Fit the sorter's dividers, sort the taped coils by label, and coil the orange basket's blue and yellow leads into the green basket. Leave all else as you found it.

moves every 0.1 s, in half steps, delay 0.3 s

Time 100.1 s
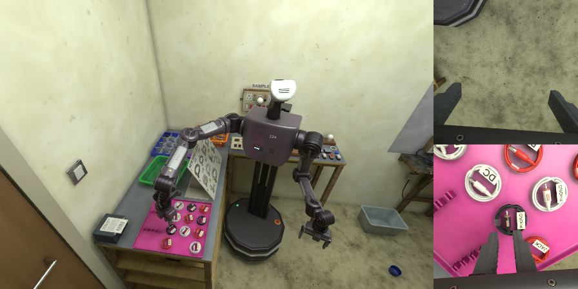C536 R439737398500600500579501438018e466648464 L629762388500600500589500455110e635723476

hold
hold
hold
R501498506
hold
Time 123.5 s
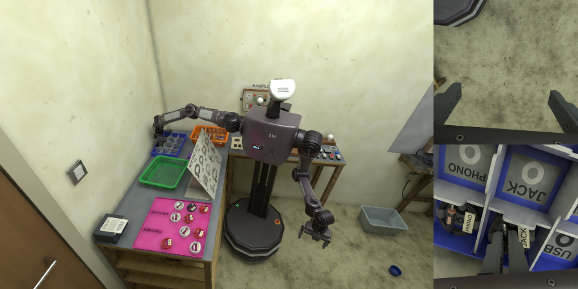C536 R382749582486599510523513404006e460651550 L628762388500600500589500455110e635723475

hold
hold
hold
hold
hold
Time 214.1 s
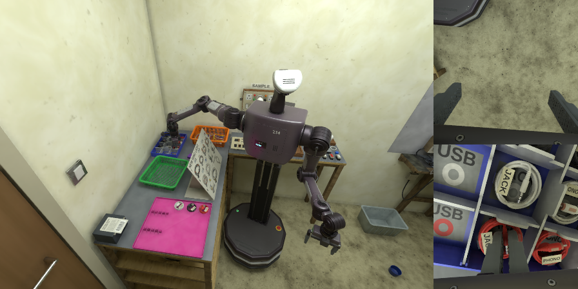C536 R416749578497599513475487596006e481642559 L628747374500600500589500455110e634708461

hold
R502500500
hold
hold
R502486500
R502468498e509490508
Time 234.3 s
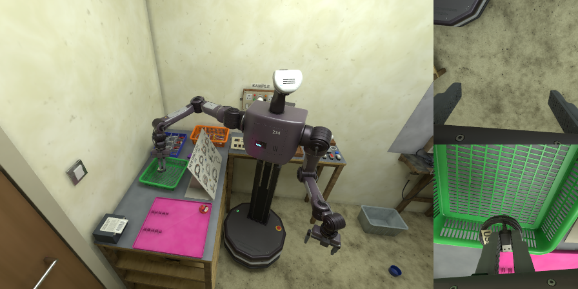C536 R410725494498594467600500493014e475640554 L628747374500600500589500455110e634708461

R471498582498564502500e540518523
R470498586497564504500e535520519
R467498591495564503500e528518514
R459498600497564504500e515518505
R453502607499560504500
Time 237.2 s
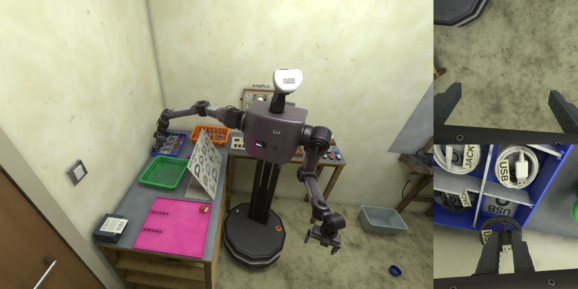C536 R381737561460591490525500403014e478650554 L628747374500600500589500455110e634707461

R504518501500500500510
R504506501
hold
hold
hold
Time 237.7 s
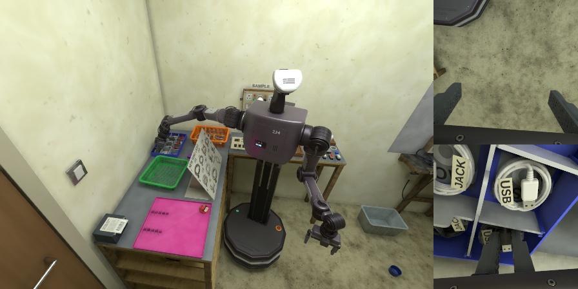C536 R380747562460591490525500403014e475654550 L628747374500600500589500455110e634707461

hold
hold
hold
hold
hold
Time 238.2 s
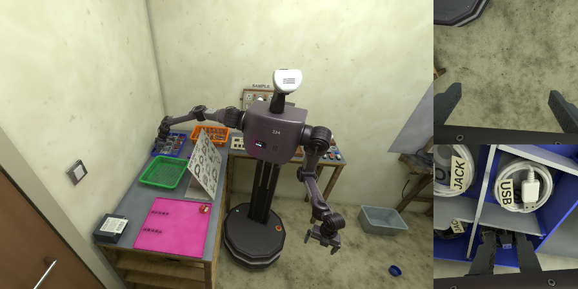C536 R380748562461591490525500403024e475654550 L628747374500600500589500455110e634707461

R502482500
R505464497
R513444484500498500500
R519428467500494498500
R532432435499482496500
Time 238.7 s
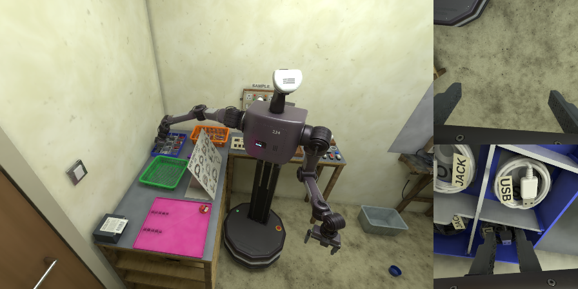C536 R381744561461591490525500403024e476652552 L627747374500600500589500455110e634707461

R545448403499468494500e528486522
R550466388502454492500
R551476384502444492500
R548486385501438494500
R545492393503436495500
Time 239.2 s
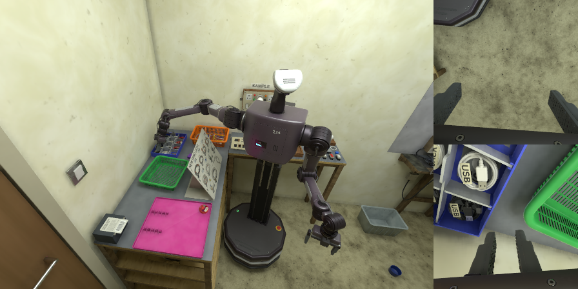C536 R390729541468593482547499412024e484646560 L628747374500600500589500455110e634708461

R539498402505436495500
R535502409505436495500e459490471
R532502413505434497500e454490466
R528500416504436499500
R527502418504436499500
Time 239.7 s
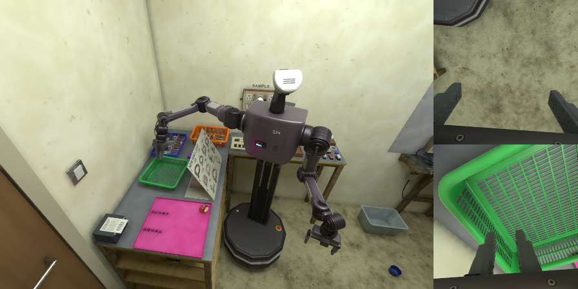C536 R401728512487595473589499454024e477641555 L628747374500600500589500455110e634708461

R527504422504436501500
R522502425504436503500
R521500427504436503500
R519500426505436503500
R515500426505436505500
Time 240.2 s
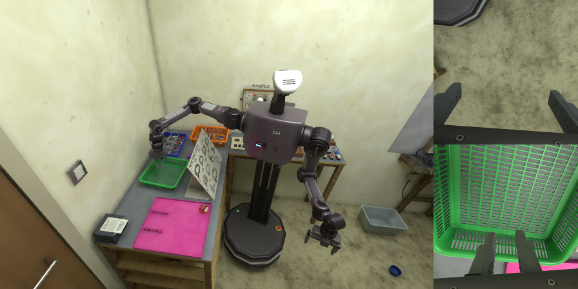C536 R407729489505597474599499516024e464637543 L628747374500600500589500455110e634708461

R515500428503436507500
R515500430502436509500
R517500428502436509500
R521498429502436509500e476494438
R525498430502436511500e482494439
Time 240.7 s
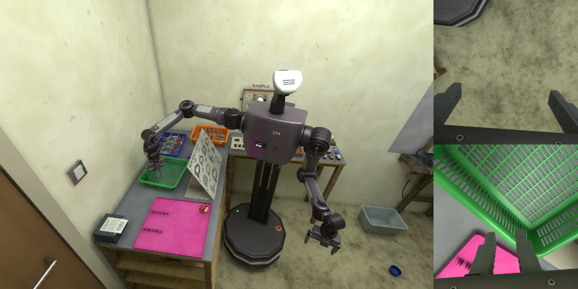C536 R411730468513598484570502571024e454636526 L628747374500600500589500455110e634708461

R527498430501436513500e485494444
R533500431502438511500e486496442
R534496427500438510500e492494441
R537498428502436511500
R543498429502436511500
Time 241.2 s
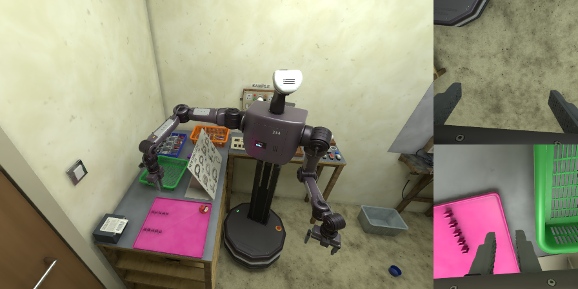C536 R418730448510599494515505599024e449635510 L628747374500600500589500455110e634708461

R551500431502436511500
R561498433500436508500
R578498449501438506500
R595498467501438506500
R608502490501440504500e500492488
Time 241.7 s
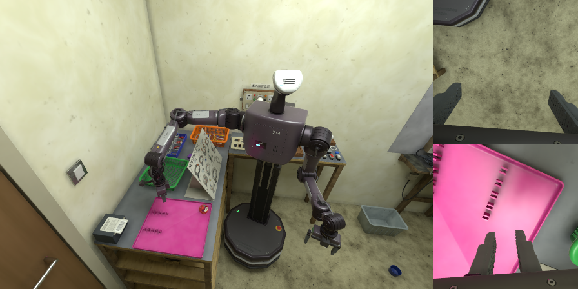C536 R430730428503600500454502589024e448634494 L628747374500600500589500455110e634708461

R620504511502444502500e502496492
R624508522500456500500e500502500
R621512527500470498500e499504496
R610518529500482498500e500508488
R595522526498492498500e499510485
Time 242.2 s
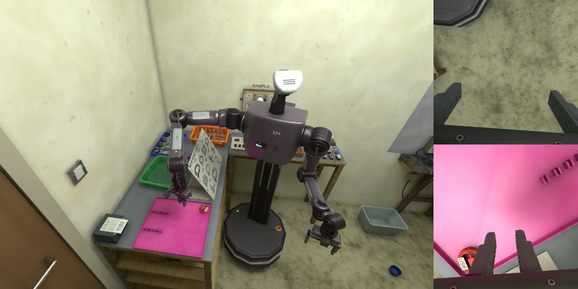C536 R464732426499600501413499550024e449633491 L628747374500600500589500455110e634708461

R559526519
R525524507
R508516502
hold
hold
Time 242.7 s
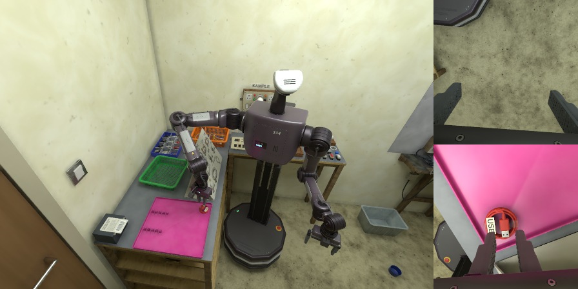C536 R481738431500600501410500544024e449636488 L628747374500600500589500455110e634708461

R502498502
hold
hold
R500498502
hold
hold
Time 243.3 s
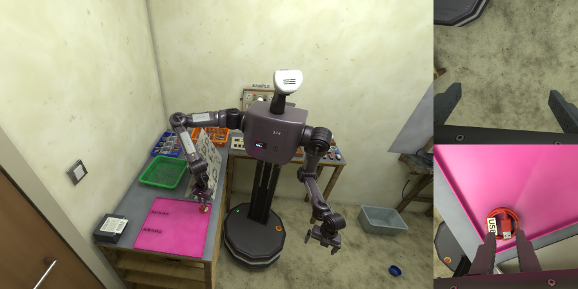C536 R481739431500600501410500545024e449636488 L628747374500600500589500455110e634708461

hold
R502510502
R502524502
R502536502
R500542500
R500536500
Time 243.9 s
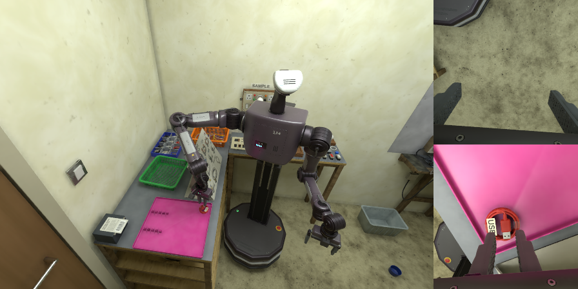C536 R481740431500600501411500545024e449637487 L628747374500600500589500455110e634708461

R500524502
R502510502
hold
R502500500498500500476
hold
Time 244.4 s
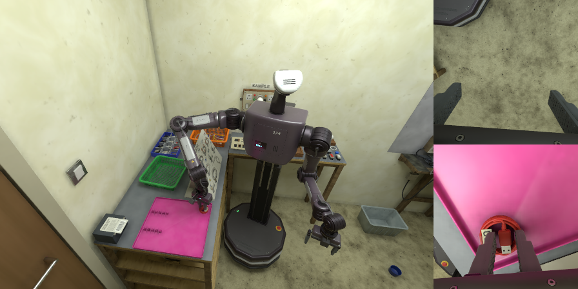C536 R481749431500600501410500545024e449641485 L628747374500600500589500455110e634708461

R502500502
hold
hold
hold
hold
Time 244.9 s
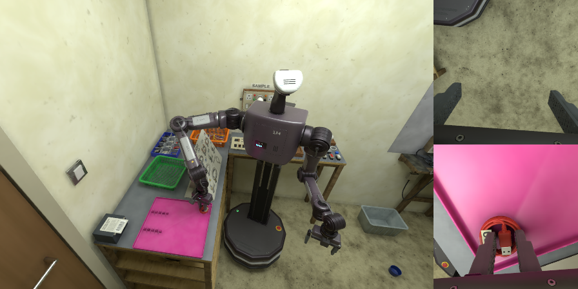C536 R481749431500600500410500545015e449641486 L628747374500600500589500455110e634708461

hold
R502484502
R498466500
R479444492500504502500
R454430484502510502500
R424434474502520502500
R396450468500530502500e500476508
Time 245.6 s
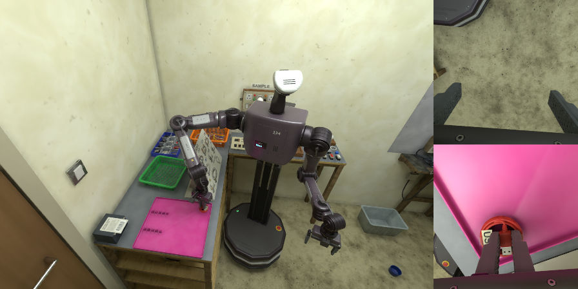C536 R480744431500600500411500545014e449638488 L628747374500600500589500455110e634708461

R384464470500540500500e500482502
R378472477498546500500e500490500
R378480495496552501500e500498508
R380484518496558501500e498500520
R392492549496562499500e496504540
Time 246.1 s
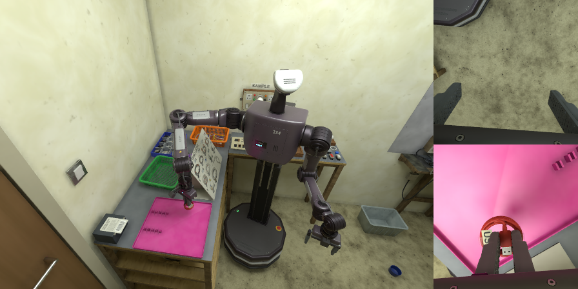C536 R454730423500600500426500568014e449633491 L628747374500600500589500455110e634708461

R404496576496564499500e498506557
R417498595494564499500e505506573
R433496607494562499500
R461496617496560499500
R489496622496560499500
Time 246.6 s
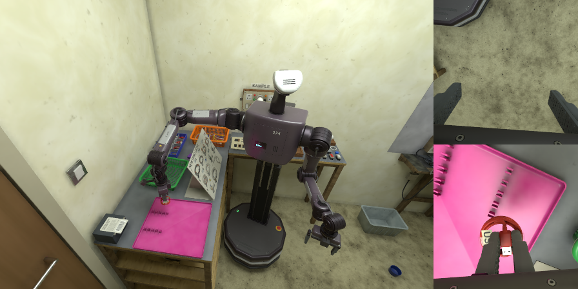C536 R423728435500600496476503597014e449634505 L628747374500600500589500455110e634708461

R503494625496556499500
R506494626496552499500
R506498628496548501500
R502498627496544501500e565518589
R500498627498540502500e569516580
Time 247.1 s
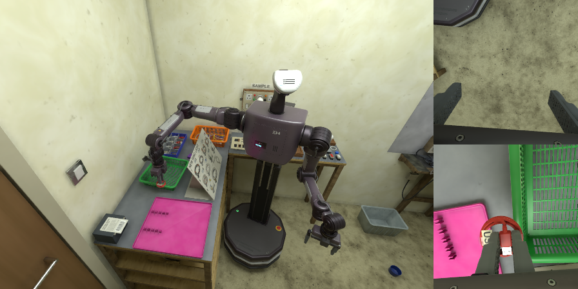C536 R416727469498600492533508594014e459637535 L628747374500600500589500455110e634708461

R504500628500534502500e568502567
R504498629502530502500e562486556
R500496629502526500500e558486545
R499500631502522498500e544480532 Le502500500
R500500629505518497500e531466519
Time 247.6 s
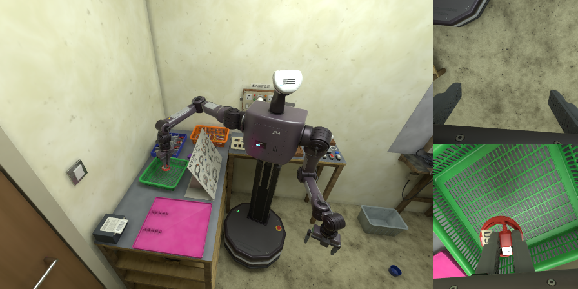C536 R416727504493599491566511574014e478638557 L628746374500600500589500455110e634708461

R498504628508514493500e511468506
R498508628508510491500e502486500
R498514618506504491500
R499520602506502493500
R499524563505500497500
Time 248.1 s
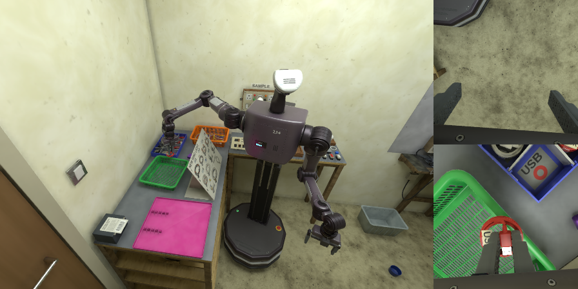C536 R416728541495600497579506561014e485632561 L628747374500600500589500455110e634708461

R501524525
R501514504
R502502500
hold
hold
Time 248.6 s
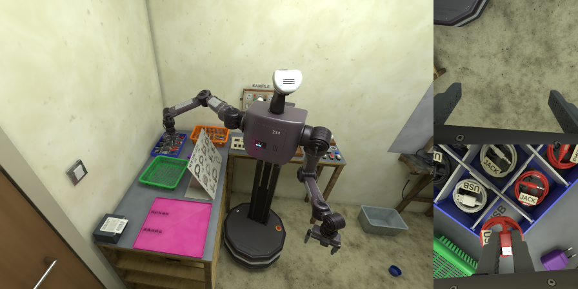C536 R415734559500600500580500560014e482632559 L628747374500600500589500455110e634708461

hold
hold
hold
R502498498
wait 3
R504514499
R506534499
R504550501
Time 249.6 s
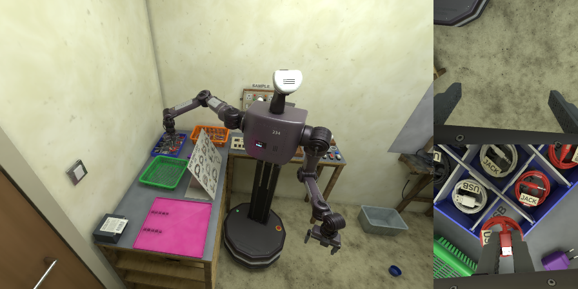C536 R415734559500600500580500560014e482632559 L628747374500600500589500455110e634708461

R502558500e482528488
R502546498e488528491
R502528498500500500510
R504512501
hold
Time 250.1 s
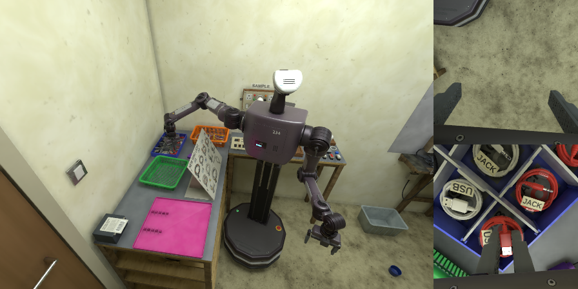C536 R415746559500600500580500560014e479638557 L628746374500600500589500455110e634707461

R502498500
hold
hold
hold
hold
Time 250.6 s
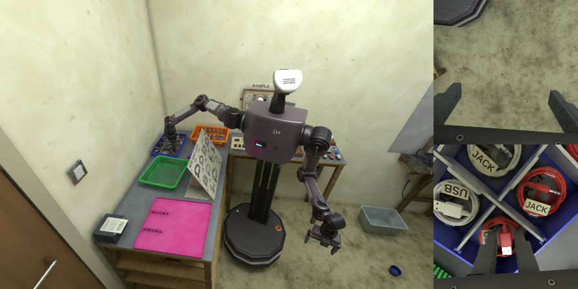C536 R416749559500600500580500560024e478639556 L628747374500600500589500455110e634707461

R502482500
R502464498
R502440488500494502500
R501424474500482500500
R499434455500462500500
R495456436498444500486e493482494
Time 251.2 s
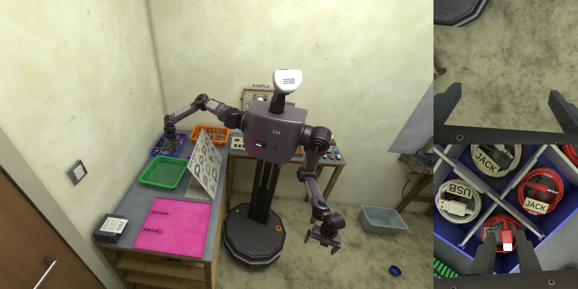C536 R415744558500600500579500561024e480635558 L628747374500600500589500455110e634707461

R496474432498438500500
R495484438500436500500
R497488444500434500500
R499488447500434500500
R499486447500436502500e484496487
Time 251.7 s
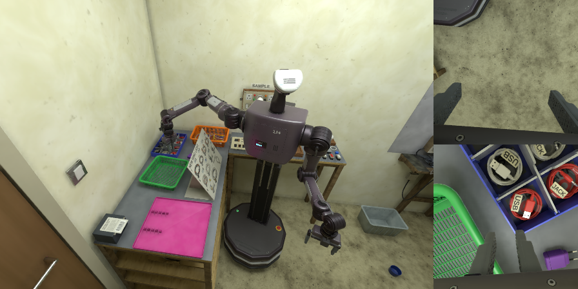C536 R414731543500600499545501590023e479628557 L628747374500600500589500455110e634707461

R498486449500436502500
R496486448500434500500
R497486444500434500500
R497484438500436500500
R496482432502438500500
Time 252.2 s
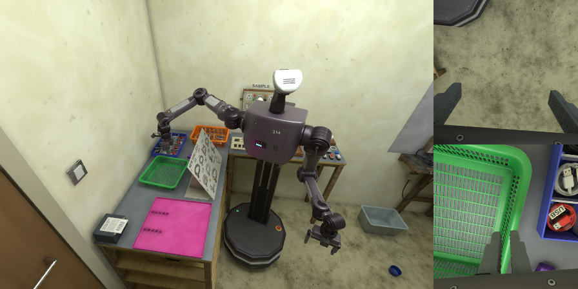C536 R413727528500600500482500598010e474625553 L628747374500600500589500455110e634707461

R494480419500450500500e471512472
R495480415500464500500e470520469
R497482434500480500500
R498486461
R499492484
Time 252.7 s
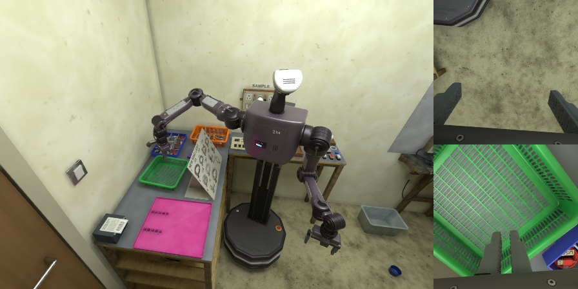C536 R411723508500600500433500574010e467627546 L628747374500600500589500455110e634708461

hold
R504498501
hold
hold
B501501495
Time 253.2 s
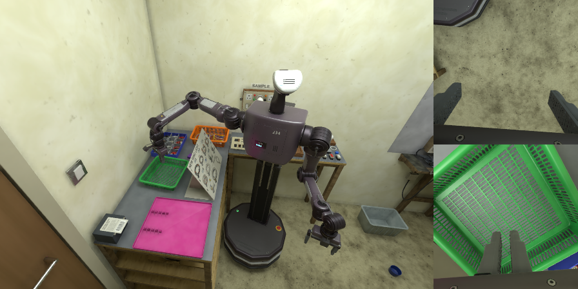C536 R410721501500600500429500570010e465628543 L628747374500600500589500455110e634708461

B502502485
B503503475
B505505465
B506506456
B507507448
